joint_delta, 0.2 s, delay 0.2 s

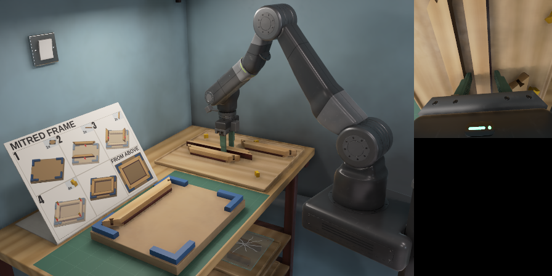R joints -4 51 78 0 50 -11, 615 -28 851, 0 0 -100, 25 -97 0, 52. Torso joints 455. Base. Camera -390 1015 1470, 68 -63 -37, -69 -72 -3

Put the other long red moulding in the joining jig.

R499503501500497506460 B500500500
